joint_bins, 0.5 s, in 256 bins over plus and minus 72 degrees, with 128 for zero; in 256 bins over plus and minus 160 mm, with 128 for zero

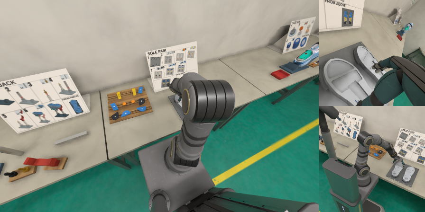R joints 30 2 10 132 -56 40 105, 362 -205 84, 3 0 -100, 12 -99 1, 81, tips 12 -10 103, 18 89 104, 4 89 105. Torso joints 481. Base. Head -23 54. Camera 6 131 643, 54 -23 -81, -39 -92 0

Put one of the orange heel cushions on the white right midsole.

127 128 129 127 129 129 126 255 128 128 128 128 128 128 128 128 128 128 128 128 128 128 128
